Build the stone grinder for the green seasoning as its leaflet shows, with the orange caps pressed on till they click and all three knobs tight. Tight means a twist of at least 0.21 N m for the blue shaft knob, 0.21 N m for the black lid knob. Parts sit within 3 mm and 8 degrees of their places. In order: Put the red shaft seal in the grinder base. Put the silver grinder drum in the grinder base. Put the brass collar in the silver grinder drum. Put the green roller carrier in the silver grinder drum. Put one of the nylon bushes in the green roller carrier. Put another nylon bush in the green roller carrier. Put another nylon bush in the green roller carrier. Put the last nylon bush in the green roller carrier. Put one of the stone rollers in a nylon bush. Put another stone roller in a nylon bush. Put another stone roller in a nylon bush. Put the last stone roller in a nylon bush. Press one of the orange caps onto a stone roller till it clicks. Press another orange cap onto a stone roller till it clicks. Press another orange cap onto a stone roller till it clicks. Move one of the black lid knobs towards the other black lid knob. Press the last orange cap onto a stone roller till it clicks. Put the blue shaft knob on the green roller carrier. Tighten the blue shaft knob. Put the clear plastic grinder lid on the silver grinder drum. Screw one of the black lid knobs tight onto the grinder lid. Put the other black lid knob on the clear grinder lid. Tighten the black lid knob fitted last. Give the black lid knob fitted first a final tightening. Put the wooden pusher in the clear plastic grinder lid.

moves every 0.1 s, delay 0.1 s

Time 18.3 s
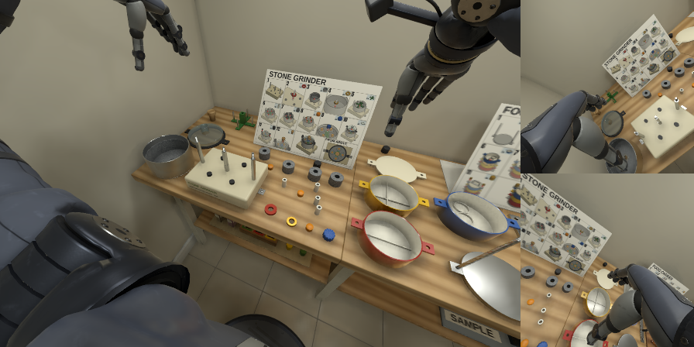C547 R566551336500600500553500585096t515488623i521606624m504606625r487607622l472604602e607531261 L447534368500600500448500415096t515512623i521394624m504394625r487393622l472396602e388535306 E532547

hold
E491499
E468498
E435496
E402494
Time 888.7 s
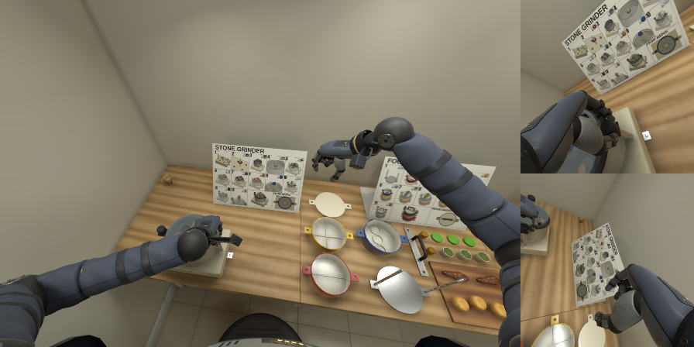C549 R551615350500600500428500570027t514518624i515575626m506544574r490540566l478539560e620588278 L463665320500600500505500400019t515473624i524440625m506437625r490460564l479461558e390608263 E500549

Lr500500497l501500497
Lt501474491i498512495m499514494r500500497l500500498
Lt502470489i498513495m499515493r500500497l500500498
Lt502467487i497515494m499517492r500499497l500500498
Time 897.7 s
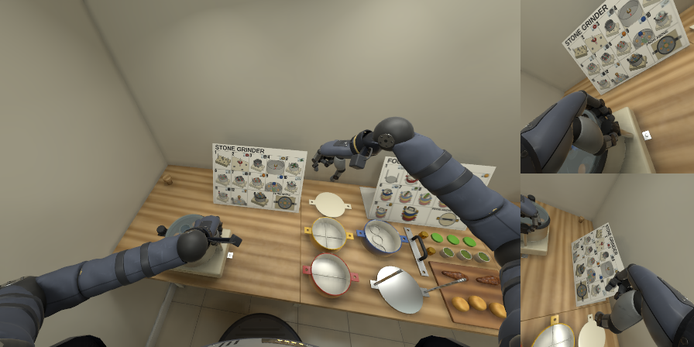C549 R551615350500600500428500570027t514518624i515575626m506544574r490540566l478539560e620588278 L463665320500600500505500400019t515472624i524439625m506436625r490460564l479461557e390608263 E500549

Lt502475492r500500497
Lr500500497l501499498
Lr500500497l500500498
hold
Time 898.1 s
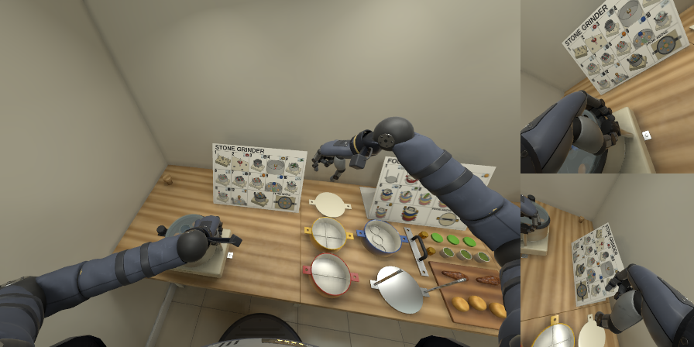C549 R551615350500600500428500570027t514518624i515575626m506544574r490540566l478539560e620588278 L463665320500600500505500400019t515472624i524440625m506436625r490460560l479460554e390608263 E500549

Lr500499497l500500498
hold
L500500500500502500500
L500500500500504500500i497512496r499499498l500499499
L500500500500506500500
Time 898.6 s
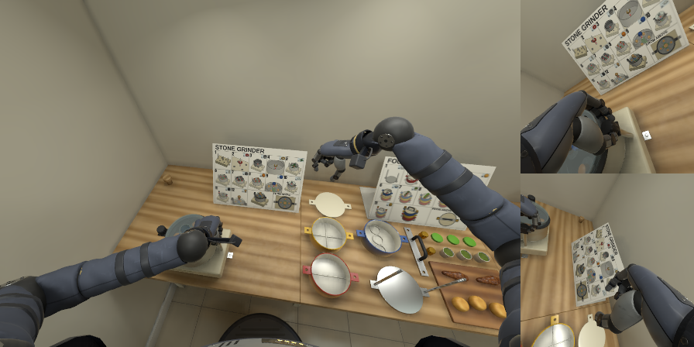C549 R551615350500600500428500570027t514518624i515575626m506544574r490540566l478539560e620588278 L463665320500600500504500400019t515472624i524440625m506436625r490459558l479460552e390608263 E500549

L500500500500507500500
L500500500500507500500r500499499l500499499
L500500500500507500500
L500500500500507500500
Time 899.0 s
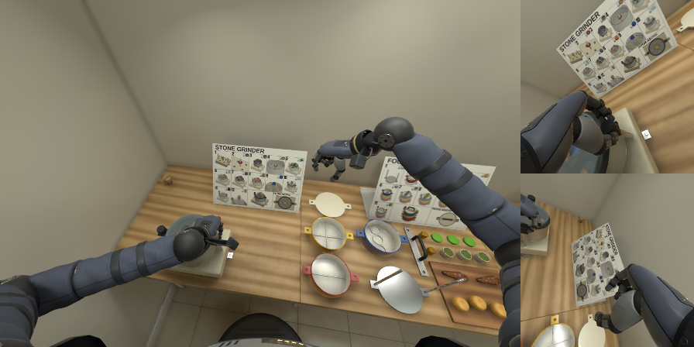C549 R551615350500600500428500570027t514518624i515575626m506544574r490540566l478539560e620588278 L463665320500600500493500400019t516472624i524440625m506437625r490458556l478458551e387606263 E500549

L500500500500507500500t500474491r500499500
L500500500500507500500t500473490i498513495m500513494
L500500500500507500500t500469488i498515494m500515493
L500500500500507500500t500466485i497516493m500516492
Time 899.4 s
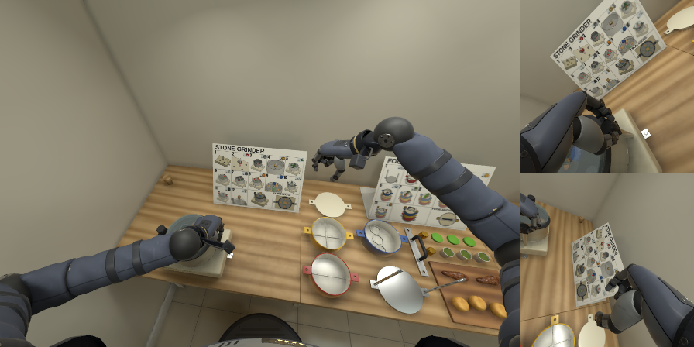C549 R551615350500600500428500570027t514518624i515575626m506544574r490540566l478539560e620588278 L463665320500600500484500401018t517472624i524440625m505437625r490457556l478458551e386604263 E500549

L500500500500507500500t499466485
L500500501500507500500
L500499501500507500500
L500500501500507500500t498467485
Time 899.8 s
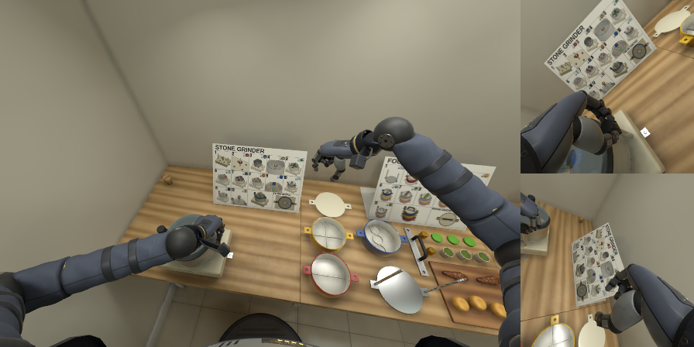C549 R551615350500600500428500570027t514518624i515575626m506544574r490540566l478539560e620588278 L463665320500600500474500403017t518471624i523440625m506438625r490457556l478458551e384602263 E500549

L500500501500507500500
L500499501500507500500
L500499501500507500500t497467486i498516494
L500499501500507500500
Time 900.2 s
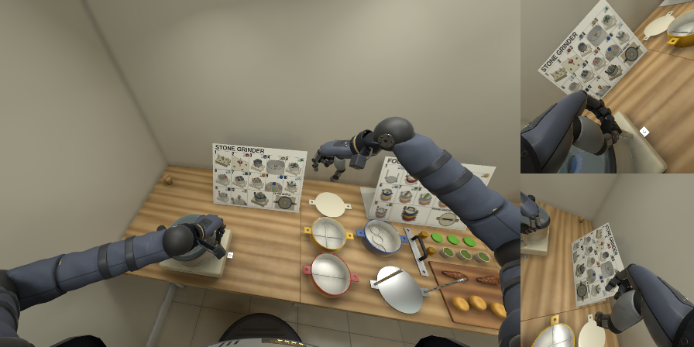C549 R551614350500600500428500570027t514518624i515575626m506544574r490540566l478539560e620588278 L463665320499600500464500407017t518471624i523440625m506438625r490457556l478458551e383600263 E500549

L500500501500507499500
L500500501500507499500t496466485
L499499501500507500500
L500499501500507500500
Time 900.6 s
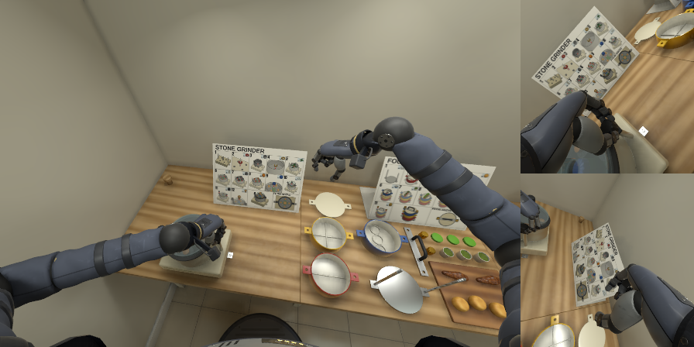C549 R551614350500600500428500570027t514518624i515575626m506544574r490540566l478539560e620588278 L463665320500600500455500411017t518471624i524441625m506438625r490457556l478458551e381597264 E500549

L500500501500507500500
L499499501500507500500
L499499501500507500500t495466485
L500500502500507500500
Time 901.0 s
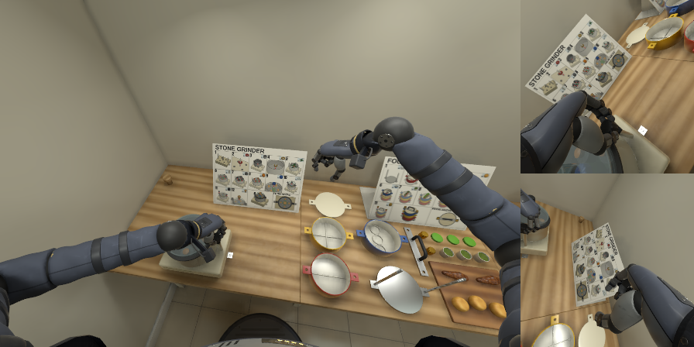C549 R551614350500600500428500570027t514518624i515575626m506544574r490540566l478539560e620588278 L463665320500600500446500416017t518471624i524440625m506437625r490457556l478458551e380595265 E500549

L500499502500507500500
L499499502501507500500
L499500502501507500500e498492506
L499499502500507500500
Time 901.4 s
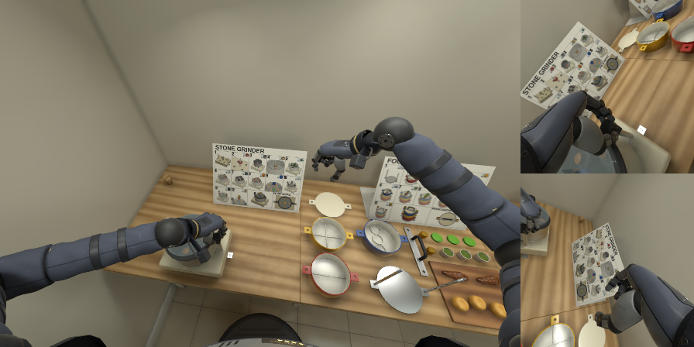C549 R551614350500600500428500570027t514518624i515575626m506544574r490540566l478539560e620588278 L463665320500600500438500422017t517471624i524441625m506437625r490457556l478458551e379593266 E500549

L499499502500507500500
L500499502500505500500
Lt495466485i497514494
hold
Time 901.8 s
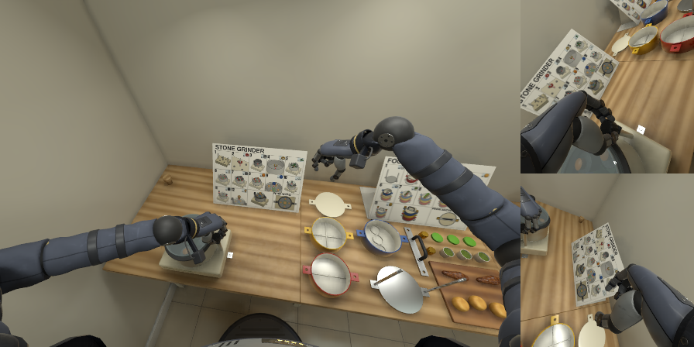C549 R551614350500600500428500570027t514518624i515575626m506544574r490540566l478539560e620588278 L463665319500600500431500428017t516471624i524441625m506437625r490457556l478458551e379590268 E500549

hold
L500500501500500500500
hold
L500500501
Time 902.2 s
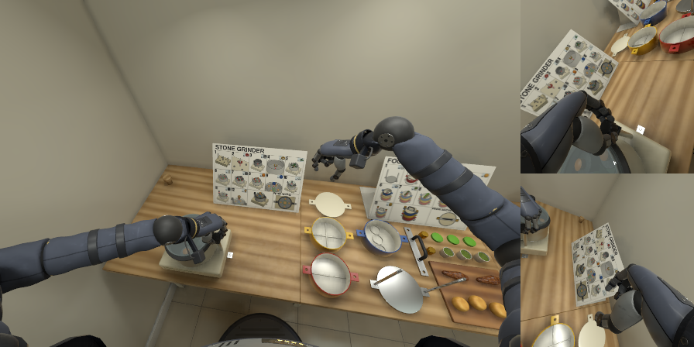C549 R551614350500600500428500570027t514518624i515575626m506544574r490540566l478539560e620588278 L463665319500600500431500428017t515471624i523441625m506437625r490457556l478458551e379590268 E500549

hold
hold
Lt498482495i499507498m500509497
Lt501500500i500500501m500501500
Lt500501500i500498500m500499500
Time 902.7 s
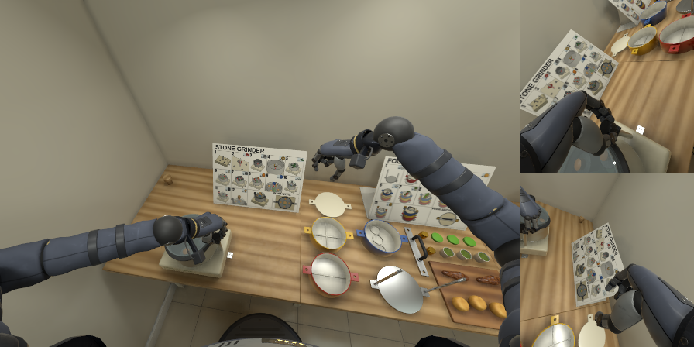C549 R551614350500600500428500570027t514518624i515575626m506544574r490540566l478539560e620588278 L463665319500600500431500428018t514472624i523441625m506436625r490457556l478458551e379590268 E500549

Lt500502500i500497500m500497500
Lt499502499i500496499m500496499
Lt499506499i500491500m500492500r500501502l500501501
Lt500507499i500490500r500500504l501503503
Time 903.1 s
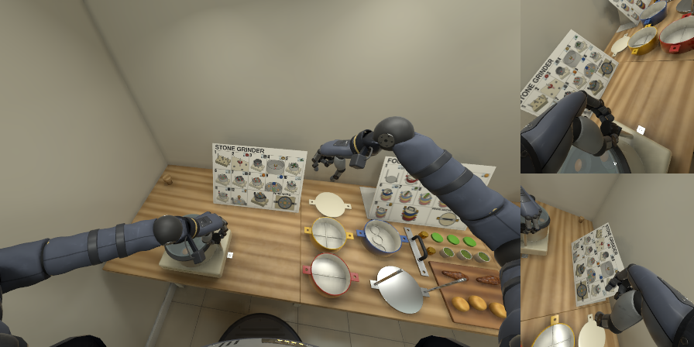C549 R551614350500600500428500570027t514518624i515575626m506544574r490540566l478539560e620588278 L463665319500600500431500428025t515475624i523437625m506434625r490457556l478458551e379590268 E500549

Lt500504500r500501505l500501504
Li501496500r500501503l500501503
Lt500499501r500503504l500499504
Lr500502504l501501504
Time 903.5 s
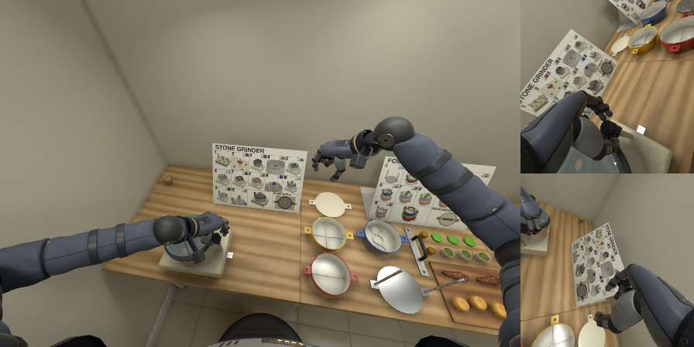C549 R551614350500600500428500570027t514518624i515575626m506544574r490540566l478539560e620588278 L463665319500600500431500428039t514481624i523428625m506427625r490458561l478460555e379590268 E500549

Ll501501504
L500500500500496500500r500500502
L499500501500489501500r500500502
L499499502500484501500
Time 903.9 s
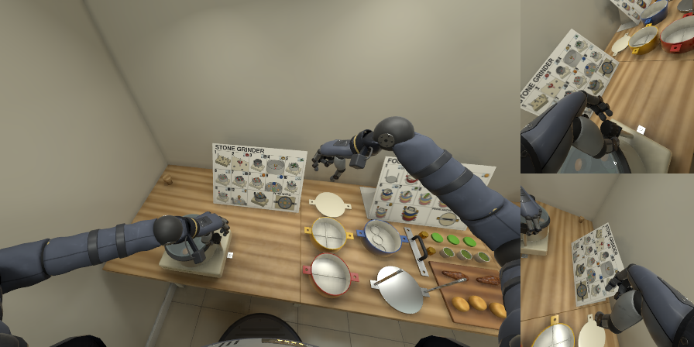C549 R551614350500600500428500570027t514518624i515575626m506544574r490540566l478539560e620588278 L463665319500600500434500425038t515480624i524427625m506427625r490460565l479461559e379592267 E500549

L500499501500483500500
L501500500500482500500
L500500500501482500500
L500500500501482500500
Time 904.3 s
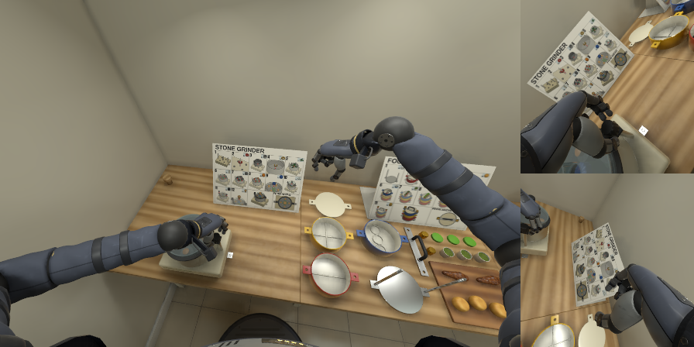C549 R551614350500600500428500570027t514518624i515575626m506544574r490540566l478539560e620588278 L463665320500600499453499412038t515480624i524427625m506427625r490460566l479461560e381596265 E500549

L500500500500482500500
L500500499500482500500
L500500499500482500500
L501500500500482500500e512513502
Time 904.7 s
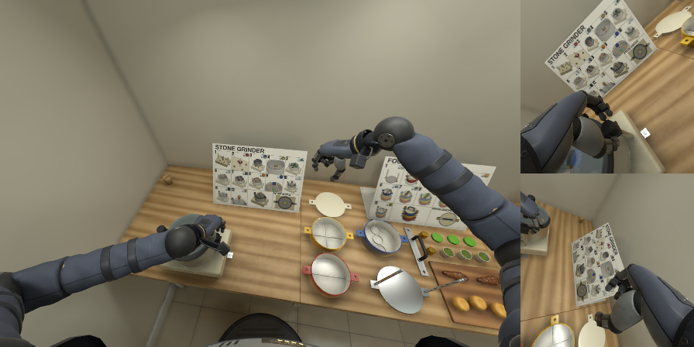C549 R551614350500600500428500570027t514518624i515575626m506544574r490540566l478539560e620588278 L463665320500600500479500402038t515480624i524427625m506427625r490460566l479461560e385603262 E500549

L501500500500482501500
L500500500500487501500
L500500500500494500500
hold
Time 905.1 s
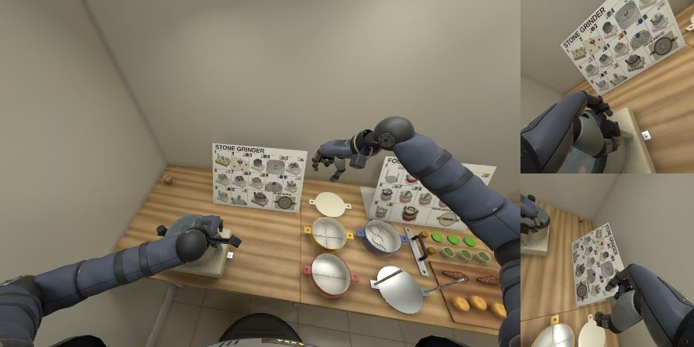C549 R551614350500600500428500570027t514518624i515575626m506544574r490540566l478539560e619588278 L463665319500600500505500400038t515480624i524427625m506427625r490460566l479461560e390608263 E500549

hold
Lt500495500i500503500m500504500
Li500504500m500505500
Lt500495500m500505500
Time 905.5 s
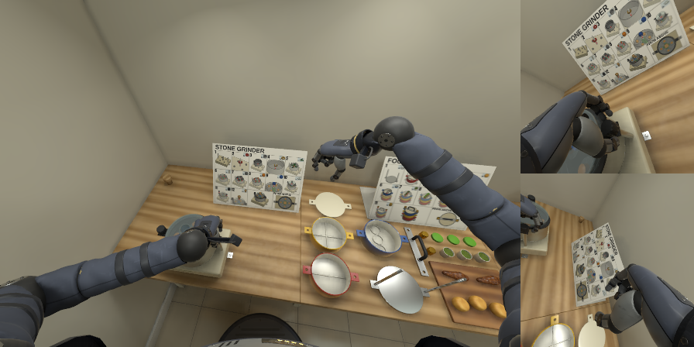C549 R551614350500600500428500570027t514518624i515575626m506544574r490540566l478539560e620588278 L463665320500600500505500400034t515478625i524428625m506429625r490460566l479461560e390608263 E500549

Lt500495500i500504500m500505500
Lt500495500m500505500
Lt501500500i500503501m500505500
Li500504501m501500500
